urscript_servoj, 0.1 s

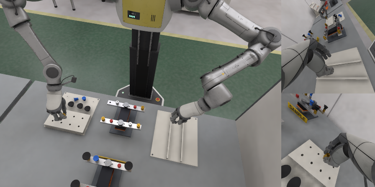R joints 77 65 -124 105 5 -30 113, 627 -295 92, 0 0 -100, 98 17 0, 9, tips 16 37 134, 25 62 135, 6 63 135, -11 45 61. L joints 36 74 -54 117 87 -43 -27, 540 294 134, 0 0 -100, -37 93 0, 40, tips 14 -23 134, 26 -79 135, 7 -79 135, -11 -43 71. Torso joints 884. Base. Camera 968 137 860, -59 -8 -80, -20 98 5
servoj([1.3420, 1.1407, -2.1568, 1.8341, 0.0888, -0.5157, 1.9662]) # right
rq_move(233) # right
set_thumb([0.016, 0.037, 0.134]) # right
set_index([0.025, 0.062, 0.135]) # right
set_middle([0.006, 0.063, 0.135]) # right
set_ring([-0.011, 0.045, 0.061]) # right
servoj([0.6273, 1.2887, -0.9456, 2.0386, 1.5266, -0.7524, -0.4649]) # left
rq_move(158) # left
set_thumb([0.014, -0.023, 0.134]) # left
set_index([0.026, -0.079, 0.135]) # left
set_middle([0.007, -0.079, 0.135]) # left
set_ring([-0.011, -0.043, 0.071]) # left
set_torso([0.884])
set_base([0.000, 0.000, 0.0000])

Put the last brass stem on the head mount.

servoj([1.3963, 1.1127, -2.1890, 1.9723, 0.1041, -0.6487, 1.9976]) # right
rq_move(255) # right
set_thumb([0.016, 0.052, 0.129]) # right
set_index([0.024, 0.053, 0.133]) # right
set_middle([0.006, 0.056, 0.132]) # right
set_ring([-0.011, 0.046, 0.060]) # right
servoj([0.6291, 1.2897, -0.9445, 2.0389, 1.5288, -0.7540, -0.4647]) # left
set_torso([0.882])
